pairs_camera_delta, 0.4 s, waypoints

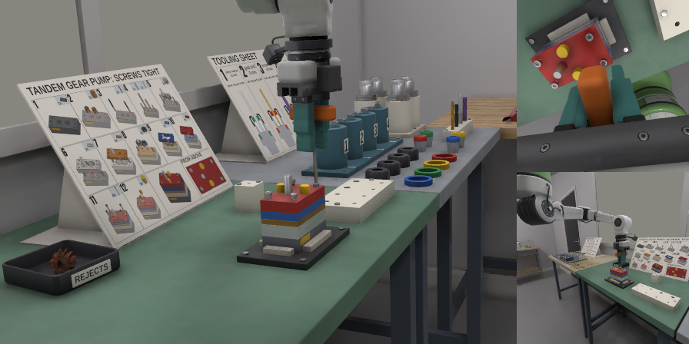R 81 -45 1000, 5 98 21, 68 -19 71, 21. Base. Camera 1169, -6 -98 -21

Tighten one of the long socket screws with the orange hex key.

position x=+2 y=+1 z=+1 rotation rx=+2.3 ry=+36.3 rz=+7.8 grip=-21 | base forward=+0 left=+0 turn_left=+0.0
